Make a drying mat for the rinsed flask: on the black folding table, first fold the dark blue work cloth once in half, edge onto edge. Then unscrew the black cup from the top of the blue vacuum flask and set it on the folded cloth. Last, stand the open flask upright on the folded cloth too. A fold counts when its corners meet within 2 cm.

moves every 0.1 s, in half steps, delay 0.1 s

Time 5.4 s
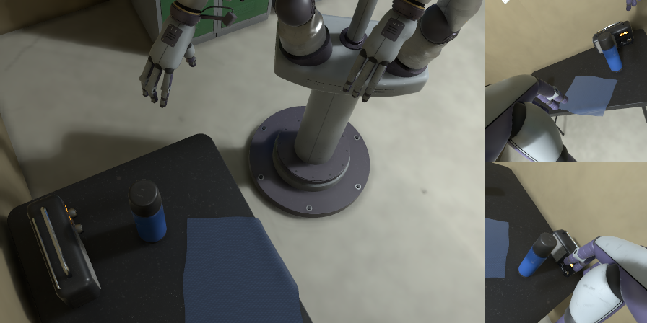C563 R479752424501600500445501416106t516488636i528615637m506616638r482616634 L582736427500600500555500583106t517512636i528385637m505384638r482384634

hold
R497502490t500501500i500499500r500496500
R494506474502500500500t500510503i500494502m500497501
R485514449t500502501i500497501m500497500r500498500
R479520422504498500500t500501501m500497500r500499500
R475526404
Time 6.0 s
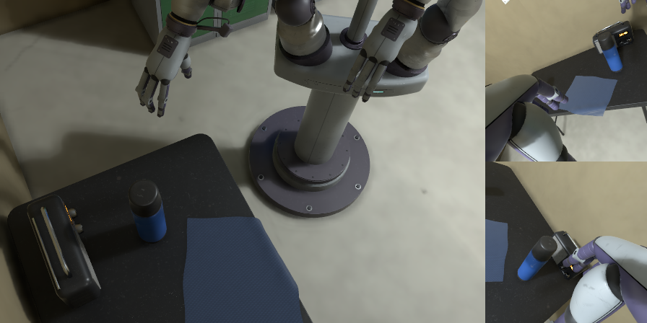C563 R476755414501600502446503416104t516492637i528611638m505613638r483612634 L581736427500600500555501583106t517512636i528385637m506384638r482384634

R473528396m500499500
R473526396496500502500
R473526396494498503500
R475528398492498503500
R475532400490500505500
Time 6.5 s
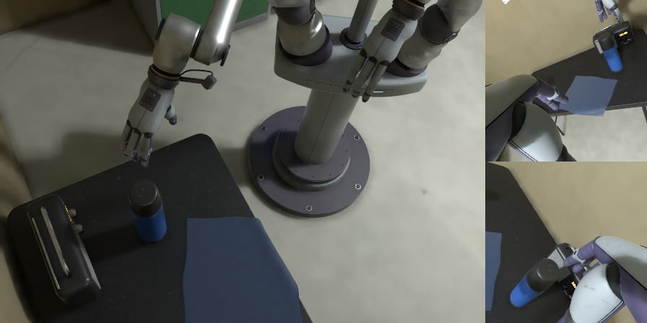C563 R468762385501600500447501415104t517491636i528612638m505612638r483612634 L581736427500600500555501583106t517512636i528385637m506384638r482384634

R478540410492500505500
R482550429
R488550453502500500500
R492538481504500498500
R497520494
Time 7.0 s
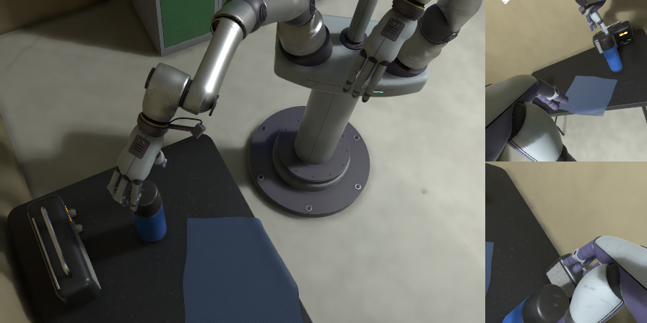C563 R464775369500600499447500415104t517491636i528612638m505612638r483612634 L582736427500600500555501583106t517512636i528385637m505384638r482384634

R500506500502500500500
hold
R500500500
hold
R500506500t500502501i500498500m500501500r500497500
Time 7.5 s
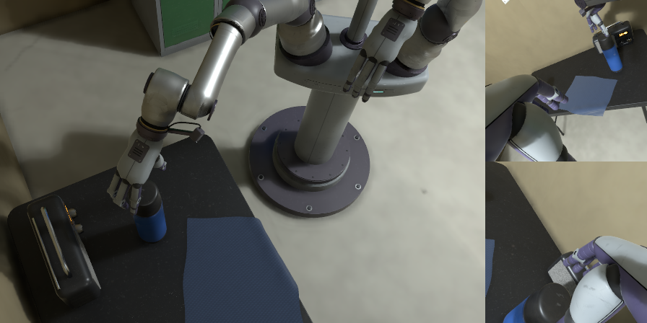C563 R464776369500600500447500415104t517491636i528612638m505612638r483612634 L581736427500600500555500583106t517512636i528385637m505384638r482384634

R502514500t500509502i500497501m500498500
R504528500t500503501i500499500r500498500
R504542500t500504501i500499500m500499500
R500552500t500513501i500493501m500496500
R500554500t501525502i499486502m500493500
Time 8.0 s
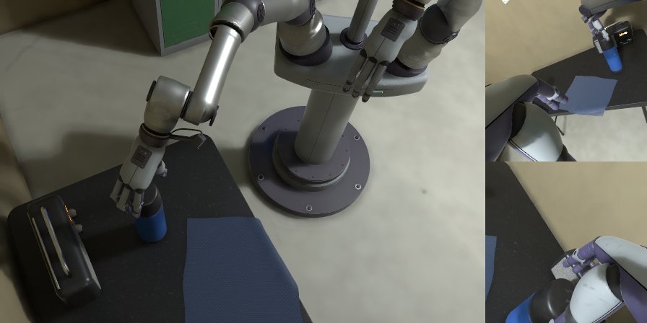C563 R465784369500600500447500415094t517499638i528608639m506610638r483609634 L582736427500600500555500583106t517512636i528385637m505384638r482384634

R500546500t501526501i499486502m500492500
R500530500t500489498i501505499m500500499
R500518498t499476496i501511497m500504499
Rt499472496i501512497m500505500
Rt499488498i500504499
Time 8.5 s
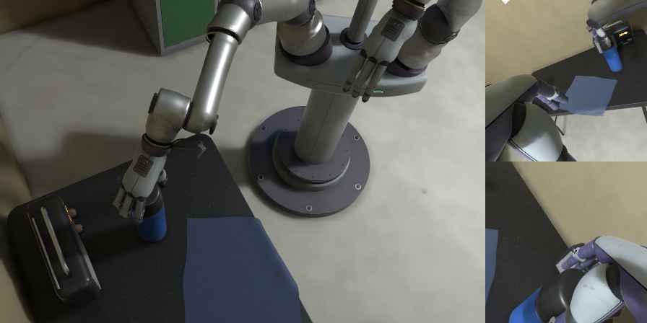C563 R465792369500600500447500415096t517495637i528608638m505608637r483609634 L582736427500600500555500583106t517512636i528385637m505384638r482384634

Rt500498500i500501500
Rt500503501
hold
hold
hold
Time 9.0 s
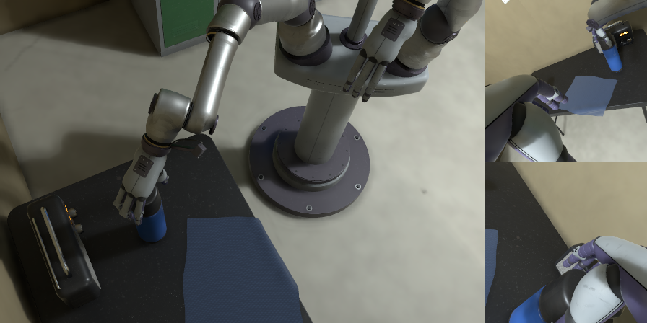C563 R465792369500600500447500415099t516494637i528609638m506609638r483609634 L581736427500600500555500583106t517512636i528385637m505384638r482384634

hold
hold
hold
hold
hold
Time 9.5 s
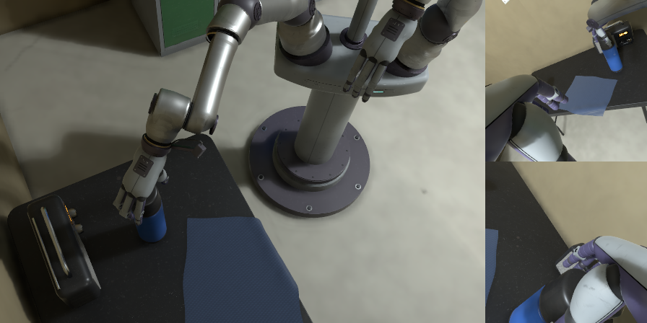C563 R465792369500600500447500415099t516494637i528609638m506609638r483609634 L581736427500600500555500583106t517512636i528385637m506384638r482384634

hold
hold
hold
hold
hold
